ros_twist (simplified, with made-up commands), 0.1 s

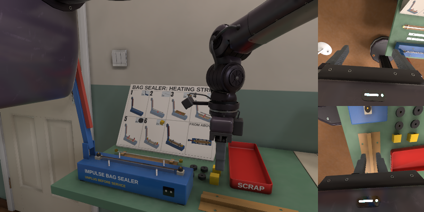R 356 -334 113, 0 0 -100, 100 -2 0, 24. L 494 287 347, 0 0 -100, 0 -100 0, 110. Base. Camera -130 -349 341, 92 33 -18, 34 -94 0

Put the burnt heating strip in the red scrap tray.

right_twist: {linear: {x: 0.011, y: 0.184, z: 0.034}, angular: {x: 0.00, y: 0.00, z: 0.00}}
right_gripper: {position: 0.024}
left_twist: {linear: {x: 0.004, y: 0.003, z: -0.002}, angular: {x: 0.00, y: 0.00, z: 0.00}}
left_gripper: {position: 0.110}
cmd_vel: {linear: {x: 0.000, y: 0.000}, angular: {z: 0.00}}
